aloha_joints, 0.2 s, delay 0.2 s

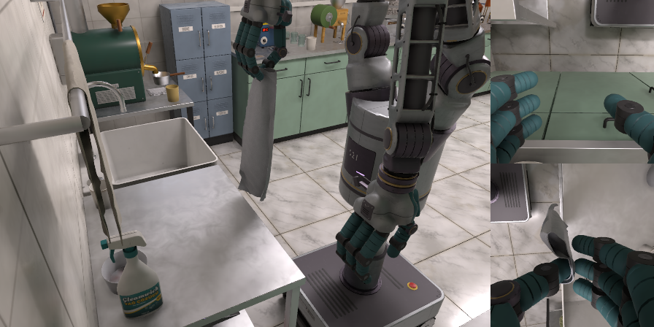R joints -94 13 -81 119 -10 54 18, 527 -132 1372, 17 0 -99, 99 0 17, 0, tips 0 -15 230, 37 12 233, 0 14 234, -37 13 234. L joints -18 37 -54 131 38 19 -62, 447 402 1007, 0 0 -100, -100 -1 0, 96, tips 0 63 232, 37 -61 235, 0 -61 235, -37 -61 235. Torso joints 256. Camera 1034 856 1695, -36 -78 -52, -91 42 0
[-0.322, 0.654, -0.938, 2.281, 0.667, 0.333, -1.077, 0.48, 0.000, 0.063, 0.232, 0.037, -0.061, 0.235, 0.000, -0.061, 0.235, -0.037, -0.061, 0.235, -1.638, 0.234, -1.410, 2.078, -0.182, 0.945, 0.309, 0.00, 0.000, -0.015, 0.230, 0.037, 0.012, 0.233, 0.000, 0.014, 0.234, -0.037, 0.013, 0.234, 0.256]

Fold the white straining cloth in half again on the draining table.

[-0.321, 0.654, -0.938, 2.281, 0.667, 0.333, -1.077, 0.47, 0.000, 0.063, 0.232, 0.037, -0.061, 0.235, 0.000, -0.061, 0.235, -0.037, -0.061, 0.235, -1.638, 0.234, -1.410, 2.078, -0.182, 0.946, 0.309, 0.00, 0.000, -0.014, 0.230, 0.037, 0.013, 0.234, 0.000, 0.011, 0.233, -0.037, 0.014, 0.234, 0.256]
